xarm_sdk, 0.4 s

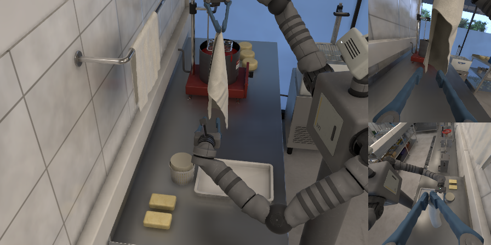R 444 -297 588, 0 76 -65, 100 0 0, 2. L 483 -226 209, -28 -95 -11, -96 28 0, 38. Camera 731 1034 1168, -9 -80 -60, -99 12 -2
right.set_servo_cartesian([443.6, -296.9, 587.6, -179.9, -49.8, 89.7])
right.set_gripper_position(15)
left.set_servo_cartesian([483.4, -226.0, 209.1, 179.4, -83.9, -105.7])
left.set_gripper_position(259)

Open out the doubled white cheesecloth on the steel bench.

right.set_gripper_position(0)
left.set_servo_cartesian([483.6, -226.0, 208.9, 179.7, -83.9, -105.8])
